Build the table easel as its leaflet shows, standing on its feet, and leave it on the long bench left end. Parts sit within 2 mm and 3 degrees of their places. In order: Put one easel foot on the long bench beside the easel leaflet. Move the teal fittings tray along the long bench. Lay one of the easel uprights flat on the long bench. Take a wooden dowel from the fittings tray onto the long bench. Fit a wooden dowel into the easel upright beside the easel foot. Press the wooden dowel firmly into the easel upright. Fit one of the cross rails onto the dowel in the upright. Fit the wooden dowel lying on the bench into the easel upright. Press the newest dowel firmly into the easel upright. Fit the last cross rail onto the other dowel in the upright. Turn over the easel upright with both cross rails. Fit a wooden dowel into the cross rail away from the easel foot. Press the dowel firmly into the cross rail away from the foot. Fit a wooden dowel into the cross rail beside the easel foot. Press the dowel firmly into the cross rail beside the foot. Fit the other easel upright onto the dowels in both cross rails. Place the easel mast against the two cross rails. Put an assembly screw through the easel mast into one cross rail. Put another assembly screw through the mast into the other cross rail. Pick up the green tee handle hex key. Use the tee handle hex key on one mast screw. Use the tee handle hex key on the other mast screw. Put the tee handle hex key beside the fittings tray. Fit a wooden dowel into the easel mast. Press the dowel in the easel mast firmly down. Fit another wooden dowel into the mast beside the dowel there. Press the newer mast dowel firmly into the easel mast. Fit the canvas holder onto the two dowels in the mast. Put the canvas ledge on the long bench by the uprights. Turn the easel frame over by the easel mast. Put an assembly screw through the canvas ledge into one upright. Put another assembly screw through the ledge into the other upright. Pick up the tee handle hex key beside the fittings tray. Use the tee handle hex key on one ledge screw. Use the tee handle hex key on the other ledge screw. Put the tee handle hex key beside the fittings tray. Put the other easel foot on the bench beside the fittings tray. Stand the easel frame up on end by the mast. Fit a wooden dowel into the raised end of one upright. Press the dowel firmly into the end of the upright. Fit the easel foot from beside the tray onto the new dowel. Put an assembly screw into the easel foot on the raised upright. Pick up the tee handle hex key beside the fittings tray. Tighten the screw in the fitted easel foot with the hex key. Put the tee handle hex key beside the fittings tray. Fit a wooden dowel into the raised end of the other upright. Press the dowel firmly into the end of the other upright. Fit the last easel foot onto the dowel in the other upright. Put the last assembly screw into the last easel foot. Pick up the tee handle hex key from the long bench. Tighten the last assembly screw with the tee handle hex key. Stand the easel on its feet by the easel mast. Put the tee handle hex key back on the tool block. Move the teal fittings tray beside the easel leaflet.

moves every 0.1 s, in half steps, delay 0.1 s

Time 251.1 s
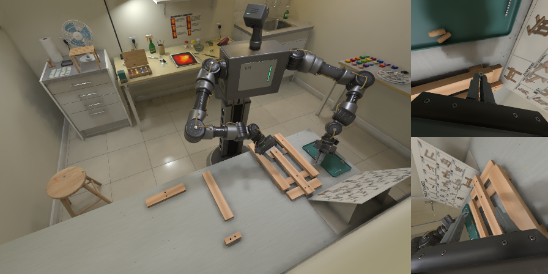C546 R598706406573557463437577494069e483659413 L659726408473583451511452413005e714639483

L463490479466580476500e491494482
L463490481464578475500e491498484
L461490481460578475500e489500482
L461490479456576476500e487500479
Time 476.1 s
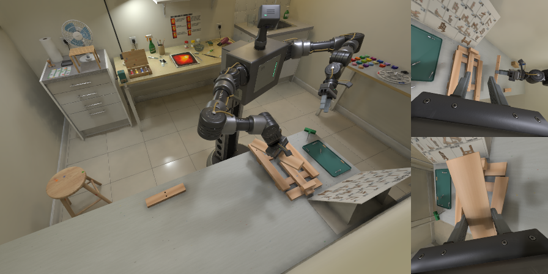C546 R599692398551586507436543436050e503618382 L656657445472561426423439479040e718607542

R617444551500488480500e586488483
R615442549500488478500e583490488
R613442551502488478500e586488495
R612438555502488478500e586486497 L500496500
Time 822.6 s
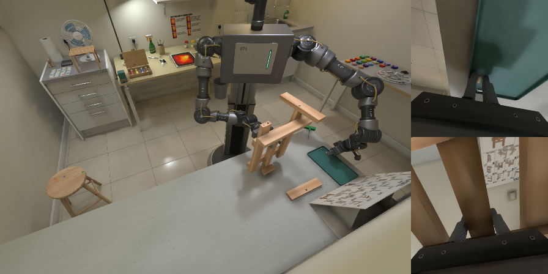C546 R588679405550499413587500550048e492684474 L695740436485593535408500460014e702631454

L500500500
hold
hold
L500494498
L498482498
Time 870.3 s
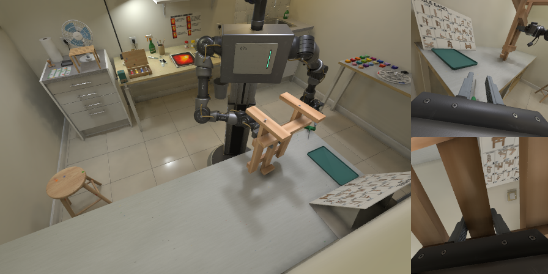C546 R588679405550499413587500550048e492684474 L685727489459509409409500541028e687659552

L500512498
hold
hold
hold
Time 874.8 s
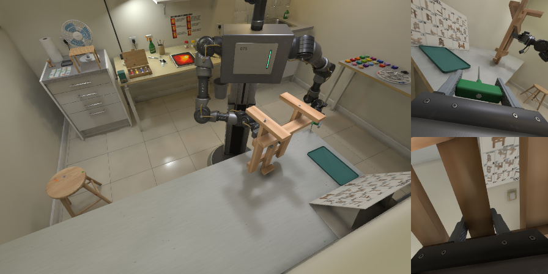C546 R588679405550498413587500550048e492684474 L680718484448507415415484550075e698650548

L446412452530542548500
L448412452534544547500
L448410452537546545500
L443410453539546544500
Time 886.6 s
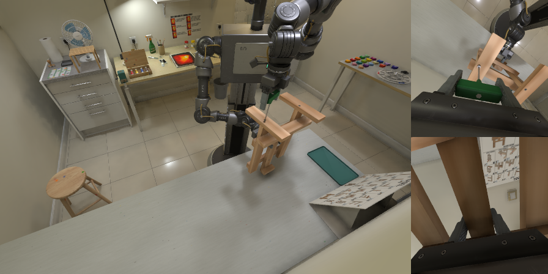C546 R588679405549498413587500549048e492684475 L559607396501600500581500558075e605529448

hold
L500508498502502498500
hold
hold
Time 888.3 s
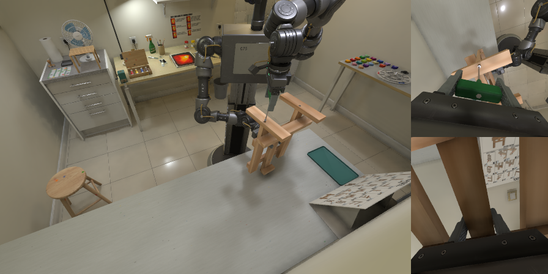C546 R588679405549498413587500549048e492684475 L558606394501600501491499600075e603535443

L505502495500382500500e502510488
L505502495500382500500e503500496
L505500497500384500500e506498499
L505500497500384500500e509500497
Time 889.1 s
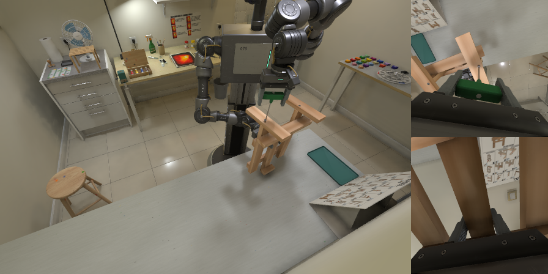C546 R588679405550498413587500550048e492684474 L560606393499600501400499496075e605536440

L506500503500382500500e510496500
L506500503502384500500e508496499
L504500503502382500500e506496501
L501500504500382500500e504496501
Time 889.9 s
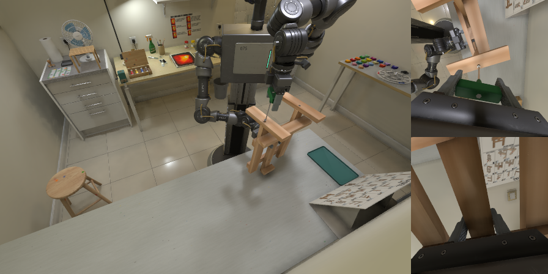C546 R588679405550498413587500550048e492684474 L561606395500600499519499402075e608535441

L497500504500382500500e497498504
L497500504500382500500e496502501
L495498503500408500500
L498498500502450500500e498500502
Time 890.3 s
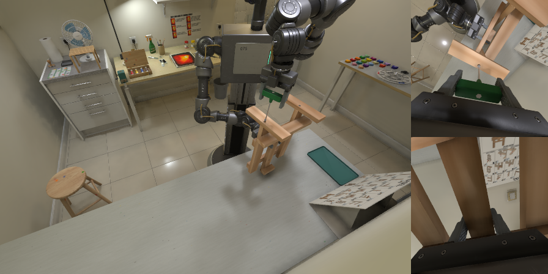C546 R588679405550498413587500550048e492684474 L560606396501600499584499445075e607535441

hold
L500500500500498500500
hold
L500500500
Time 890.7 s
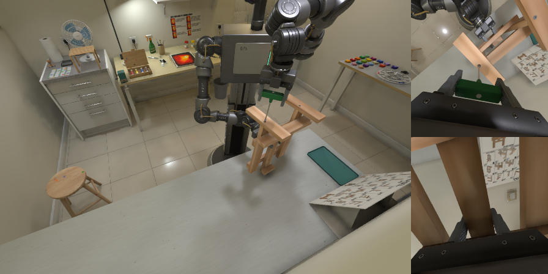C546 R588679405550498413587500550048e492684474 L560605396501600500590499457075e607534441

hold
L502502498
L503504496
L500506498498498500500
L500506498
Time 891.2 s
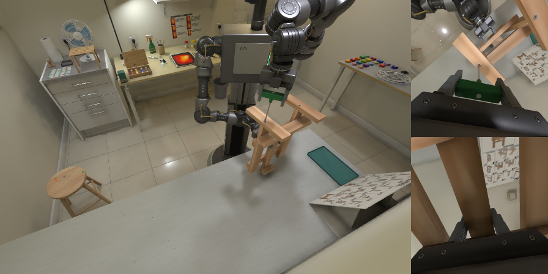C546 R588679405550498413587500550048e492684474 L560606396501600499590499457075e608535441

L500508500500500500500
L502508498500508500500
L505504497500546500500
L505504497500588500500
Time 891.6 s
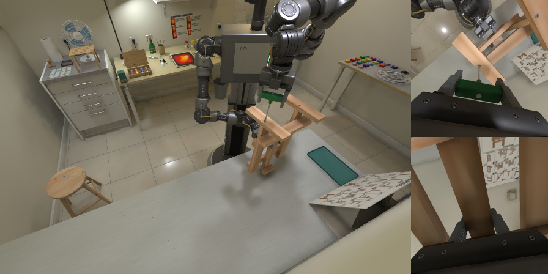C546 R588679405550498413587500550048e492684474 L560607396500600499590499456075e608535440

L505504495500614500500
L503504494500622498500e494480523
L503504492500622498500
L501506494498622498500
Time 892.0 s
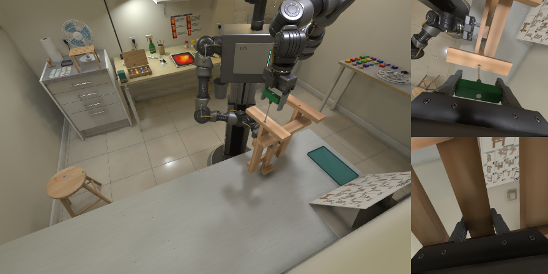C546 R588679405550498413587500550048e492684474 L561607395499600499542500409075e609532443

L501506492500622500500
L501506492500622498500e493500505
L501506492500620498500e492506497
L499508494498622500500e493506495
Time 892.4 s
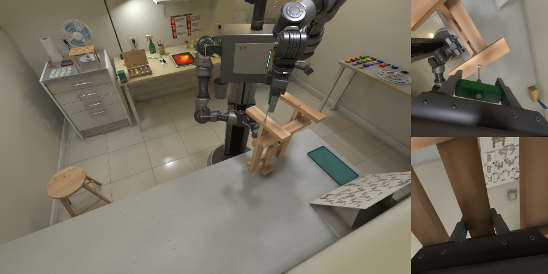C546 R588679405550498413587500550048e492684474 L561607394498600500462499407075e608530446

L497508495498620500500e492506499
L497508495498622498500e488506500
L497508495498622498500e486504500
L497508495500622498500e488504500
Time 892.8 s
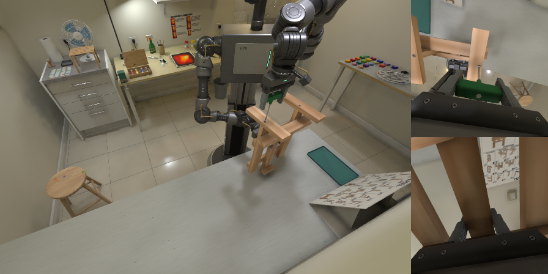C546 R588679405550498413587500550048e492683474 L560607394498600501403499475075e606531445

L496508497500622498500e487504502
L496508499498620500500e489504502
L496508501498622500500e491504503
L498508502498622500500e492502501
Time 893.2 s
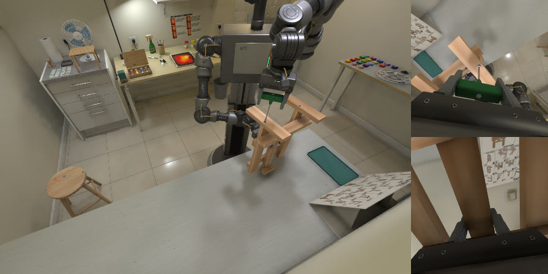C546 R588679405550499413587500550048e492684474 L559607393499600502411498545075e604531446

L498508502500624498500e493500503
L498508502500622500500e495498503
L499508504500622500500e497498504
L501508504500622500500e500498502
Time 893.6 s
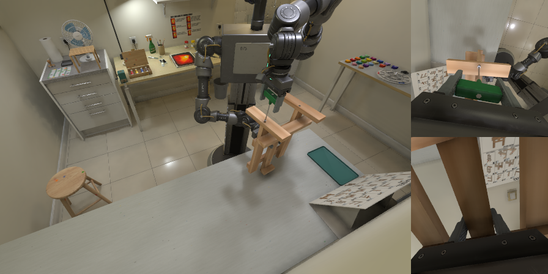C546 R588679405550498413587500550048e492684474 L558608394500600501482499598075e603531447

L504508503500622500500e502498500
L504506503500620500500e504498499
L504506503500622498500e504498501
L504506503500616498500
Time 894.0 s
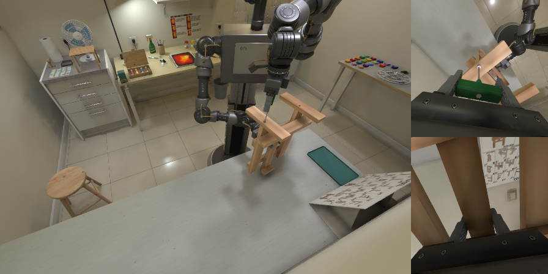C546 R588679405549498413587500549048e492684474 L559608395501600500551499586075e604530447

L502506500500576500500
L502506500500534500500
hold
hold
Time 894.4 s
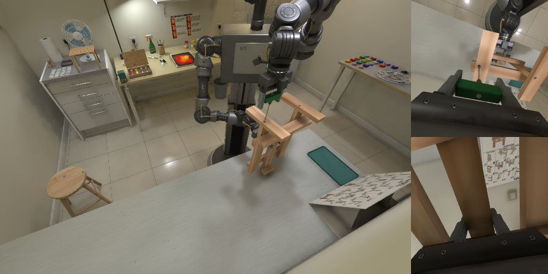C546 R588679405549498413587500549048e492684475 L559608396501600500588499548075e605529448

hold
L500506498
L500504498500500498500
L501498496500498498500
L501494496
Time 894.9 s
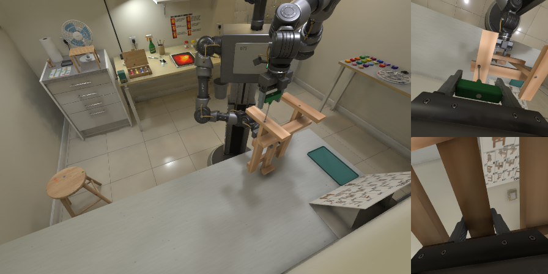C546 R588679405549498413587500549048e492684475 L559608396501600500588499547075e604529448

L500488498
L498490500498474500500
L496494499498432500500
L497500495500398500500
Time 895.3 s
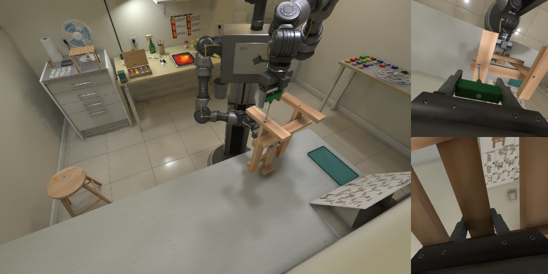C546 R588679405550498413587500550048e492684475 L559606396502600500585499553075e604529449

L497500493500386500500
L497500491500384500500
L499500494500382500500
L499500494500382500500
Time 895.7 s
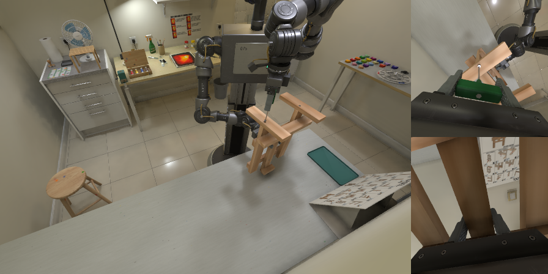C546 R588679405550499413587500550048e492684475 L558606395502600501528499596075e603532445

L501500494500382500500
L503502494500382500500e502512488
L505502495500382500500e507502497
L507500497500382500500e508496499
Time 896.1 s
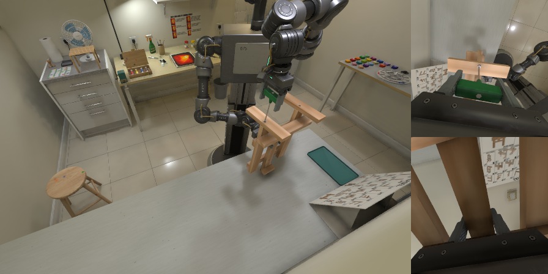C546 R588679405550498413587500550048e492684475 L558606394500600502449499586075e603537441

L506498499500384500500e509498495
L504500499500384500500e509500495
L505502497500382498500e508500499
L506500499500382498500e510496500
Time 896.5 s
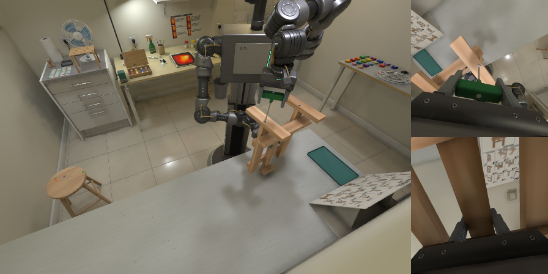C546 R588679405550498413587500550048e492684474 L560606393499600501403499522075e605536440

L506498501500382500500e513496498
L506498503500382500500e514498499
L506500503500382500500e510498500
L504500503500382500500e508496499
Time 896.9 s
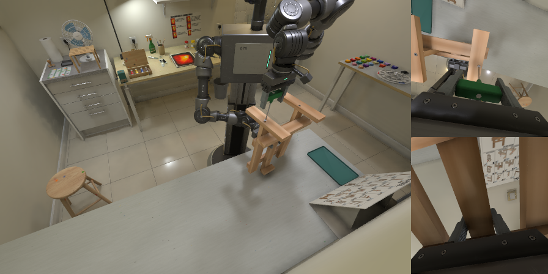C546 R588679405550498413587500550048e492684474 L561606394499600501423499437075e607536440

L502500502500382500500e508496501
L501500504500384500500e506494503
L501500506500382500500e504496503
L501500506500382500500e502496502
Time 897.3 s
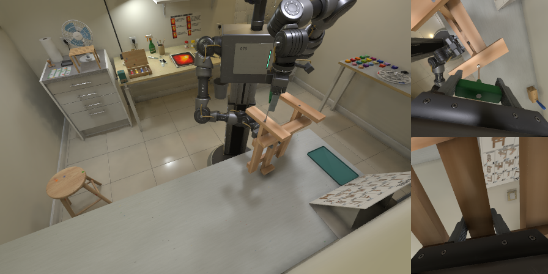C546 R588679405550498413587500550048e492684474 L561606395499600499493499400075e609535441

L499500504500382500500e500498502
L497500504500382500500e496498501
L497500504500382500500e493498503
L498500502500406500500
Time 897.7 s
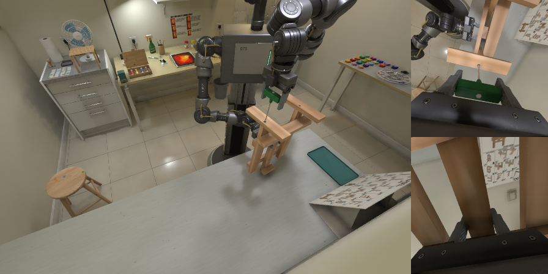C546 R588679405550498413587500550048e492684474 L561606396500600499560499420075e609535441

L500500500500450500500
hold
hold
hold
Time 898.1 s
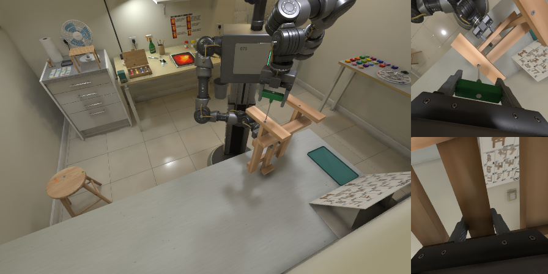C546 R588679405550498413587500550048e492684474 L560606396501600499588499452075e608535441

L498502500
L498504498
L498508498
L500508498
L500508500
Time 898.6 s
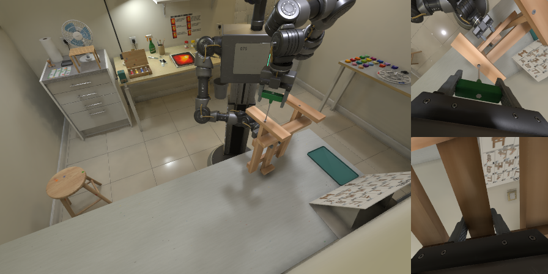C546 R588679405550498413587500550048e492684474 L560607396501600499588499452075e608536440

L500510498502506502500
L503508496500544500500
L503506494500586500500e503482515
L503506494500612500500
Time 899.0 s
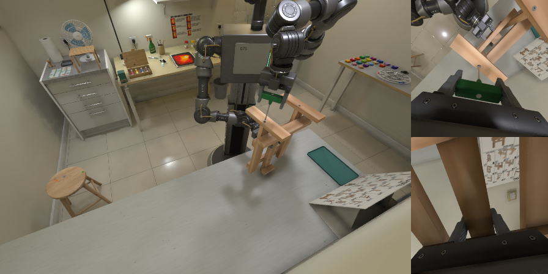C546 R588679405550498413587500550048e492684474 L560608396500600499582500443075e609536440

L503506496500622500500
L503506494498622500500
L501508492498622500500
L501508492500622498500
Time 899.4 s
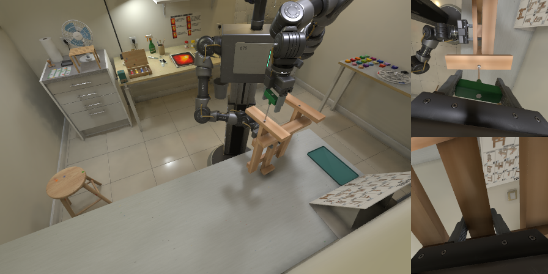C546 R588679405549498413587500549048e492684475 L561608395498600499509499400075e609531444

L499508492498622498500e488498508
L499508494498622500500e490504500
L497508491498622500500e491506496
L497508493498622500500e488504498
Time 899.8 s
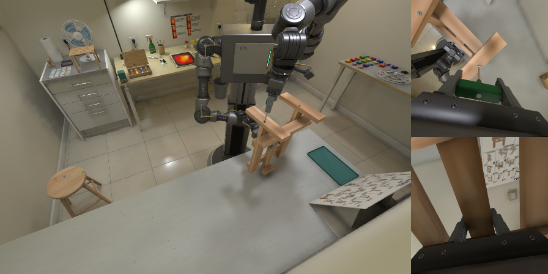C546 R588679405549498413587500549048e492684474 L560608394498600501434499425075e607531445

L495508493498622500500e488504500
L497508495498622500500e488504500
L496508497498622500500e488504500
L496508497498622500500e490504500
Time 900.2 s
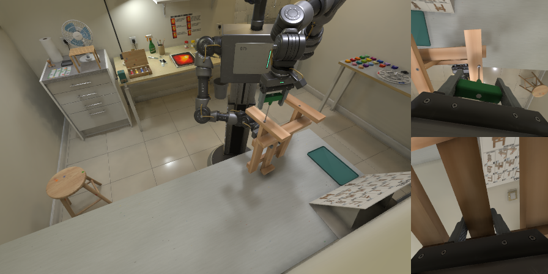C546 R588679405549499413587500549048e492684474 L560608393498600502400499496075e605532445

L496508499498622500500e490504500
L496508499498624500500e491500503
L496508501498622500500e491498503
L498508502500622500500e493500503
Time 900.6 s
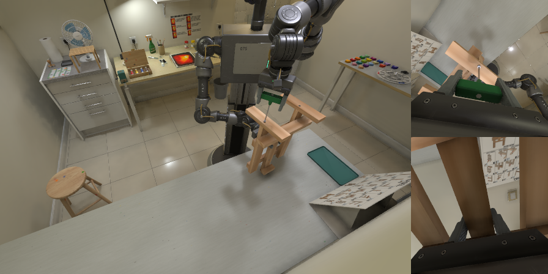C546 R587679405549499413587499549048e492684474 L559608394500600502429499570075e603532446

L498508502500622500500e498500502
L500510502500624500500e500500500
L499510504498624500500e502498500
L501510504500622500500e506500499
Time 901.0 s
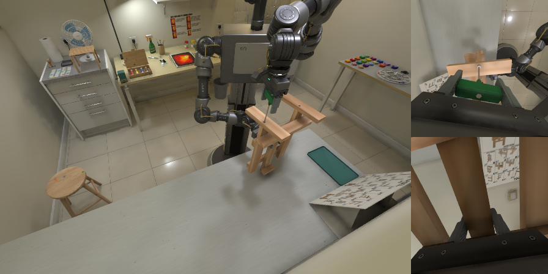C546 R587679405549498413587499549048e492684475 L558608394501600502492499600075e603531446

L504510503500622500500e506500499
L506508501500622500500e505494505
L506508501500614500500
L504508501500578500500
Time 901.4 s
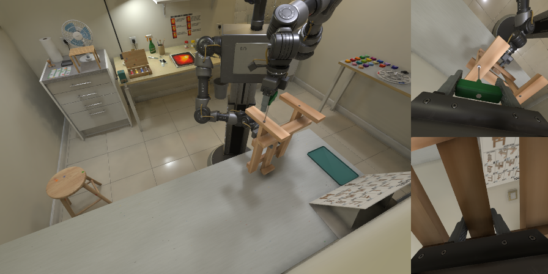C546 R587679405549498413587499549048e492684475 L558608395501600500573500568075e604530448

hold
hold
hold
L500504498500502498500
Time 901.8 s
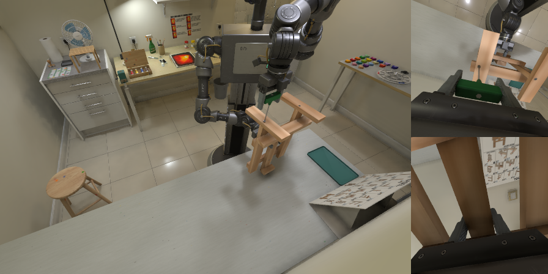C546 R587679405549498413587499549048e493684475 L559608396501600499587500549075e604529448

L500498498500498498500
L500494498
L501490496500492500500
L499492496500454502500
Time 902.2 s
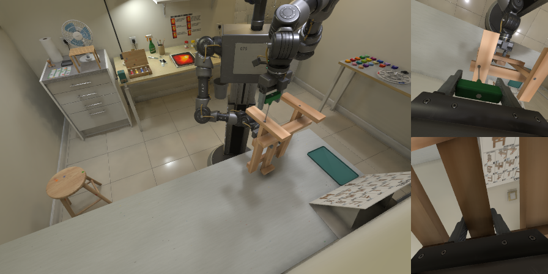C546 R588679405549498413587500549048e492684474 L559608396502600500586498550075e603529449

L497494495500412502500
L497498495500390500500
L497500493500384498500
L497502493500384498500
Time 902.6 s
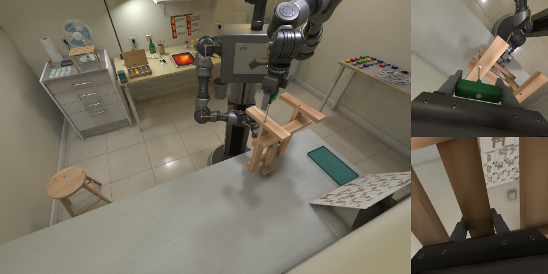C546 R588679405550499413587500550048e492684474 L558607395501600501544499590075e603532445

L499502494500384500500
L501502494500384500500
L503500494500382500500
L503500494500382498500e499510492
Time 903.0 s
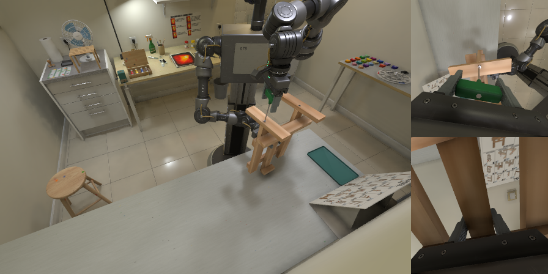C546 R588679405550498413587500550048e492684474 L558607394500600501475499597075e603536442

L503500496500382498500e503502496
L504498499500382498500e506498499
L507498497500382500500e511498498
L507500495500384500500e512498500
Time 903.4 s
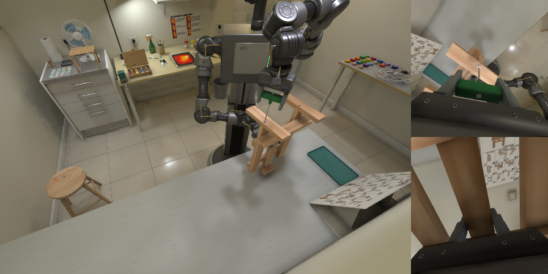C546 R588679405550498413587500550048e492684475 L559607393500600502408499539075e604537440

L505500497500384500500e511500498
L504500501500384500500e513500496
L506500503500382500500e513496498
L506500503500382500500e513496498
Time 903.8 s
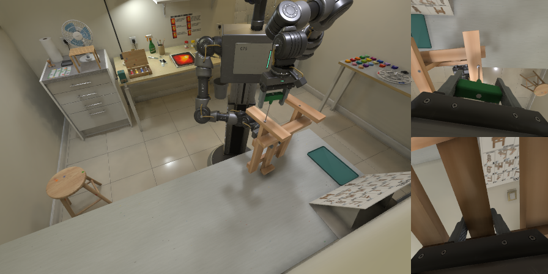C546 R588679405550498413587500550048e492684474 L560607393499600501408499461075e607537440

L506500503500382500500e510496500
L504500503502382500500e508496501
L503500505502382500500e508496501
L501500506500382500500e506494503
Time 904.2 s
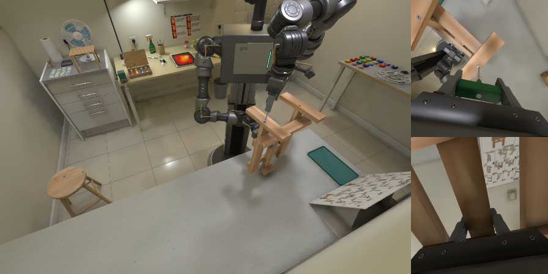C546 R588679405550498413587500550048e492684474 L561607394498600500465499406075e609536440

L499500506500382498500e502498500
L499500504500382498500e498498502
L499500504502382500500e498498502
L497500504500382500500e499498504
